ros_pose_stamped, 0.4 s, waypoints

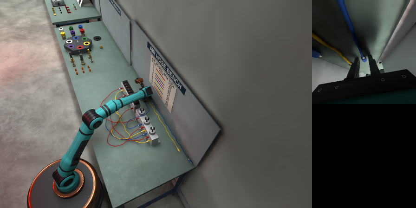R 981 236 17, 9 66 -74, -99 13 0, 26. Base. Camera 204 -811 1450, 45 45 -77, 78 -62 9
pose: {position: {x: 0.9815, y: 0.2356, z: 0.0166}, orientation: {x: -0.615, y: 0.703, z: 0.236, w: 0.268}}
gripper: {position: 0.0256}
base: {forward: 0.0000, left: 0.0000, turn_left: 0.000}

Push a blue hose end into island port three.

pose: {position: {x: 0.9812, y: 0.2356, z: 0.0168}, orientation: {x: -0.615, y: 0.703, z: 0.236, w: 0.268}}
gripper: {position: 0.0000}
